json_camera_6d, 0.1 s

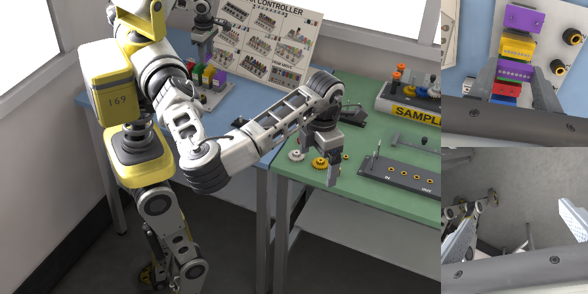R 219 39 1266, 4 75 66, 38 60 -70, 110. L -51 -327 2024, 4 75 66, -49 59 -64, 43. Base. Camera 1232, -4 -75 -67
{"right": {"position": [0.219, 0.039, 1.266], "rotation": [0.923, -0.282, 0.260, 0.382, 0.604, -0.700], "gripper": 0.110}, "left": {"position": [-0.051, -0.327, 2.024], "rotation": [0.872, 0.300, -0.387, -0.488, 0.592, -0.642], "gripper": 0.043}, "base": [0.000, 0.000, 0.000]}

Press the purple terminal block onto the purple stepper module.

{"right": {"position": [0.219, 0.039, 1.266], "rotation": [0.924, -0.282, 0.260, 0.381, 0.604, -0.700], "gripper": 0.110}, "left": {"position": [-0.015, -0.303, 2.015], "rotation": [0.872, 0.299, -0.388, -0.488, 0.593, -0.641], "gripper": 0.033}, "base": [0.000, 0.000, 0.000]}
